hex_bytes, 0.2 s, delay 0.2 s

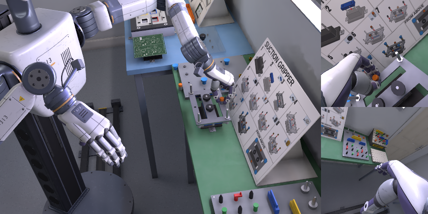R -204 626 605, 0 100 0, 89 0 -45, 96, tips 15 -12 123, 21 106 124, 4 106 125, -13 107 122, -28 104 102. L 143 858 1035, -5 100 -6, -99 -4 11, 8, tips 14 -33 124, 23 -58 125, 6 -55 124, -10 -43 57, -22 -41 52. Base. Camera 1754, -6 64 76, 100 10 0

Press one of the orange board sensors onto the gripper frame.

800800800800800800000800800800800800800800800800800800800800800800800800800800800800FFF7F685781E80A7CD8128027E4804800800800800800800800800800
